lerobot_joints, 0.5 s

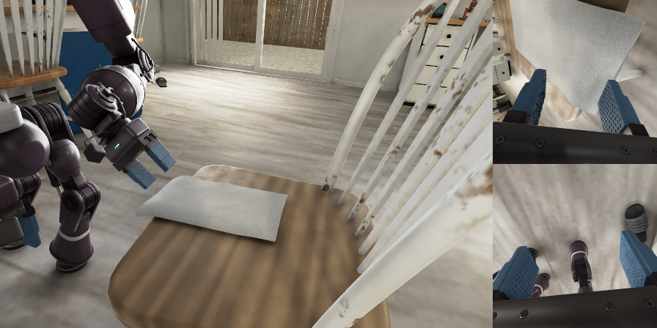R joints 43 41 -19 122 31 -100 44, 546 -220 533, 0 0 -100, 0 -100 0, 94. L joints 49 33 -49 115 -27 -80 -15, 579 85 513, 72 8 -69, -69 -7 -72, 61. Torso joints 19. Camera 932 -378 836, -29 83 -47, 94 35 5
{"right_j1.pos": 42.8, "right_j2.pos": 41.3, "right_j3.pos": -18.9, "right_j4.pos": 121.8, "right_j5.pos": 31.4, "right_j6.pos": -100.2, "right_j7.pos": 44.4, "right_grip.pos": 100, "left_j1.pos": 49.1, "left_j2.pos": 33.2, "left_j3.pos": -48.7, "left_j4.pos": 115.4, "left_j5.pos": -26.9, "left_j6.pos": -79.9, "left_j7.pos": -15.3, "left_grip.pos": 65, "t1.pos": 19.4}

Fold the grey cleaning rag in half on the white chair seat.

{"right_j1.pos": 42.8, "right_j2.pos": 41.3, "right_j3.pos": -19.0, "right_j4.pos": 121.8, "right_j5.pos": 31.3, "right_j6.pos": -100.2, "right_j7.pos": 44.4, "right_grip.pos": 100, "left_j1.pos": 50.8, "left_j2.pos": 35.7, "left_j3.pos": -58.0, "left_j4.pos": 111.4, "left_j5.pos": -38.2, "left_j6.pos": -79.0, "left_j7.pos": -3.3, "left_grip.pos": 62, "t1.pos": 19.4}
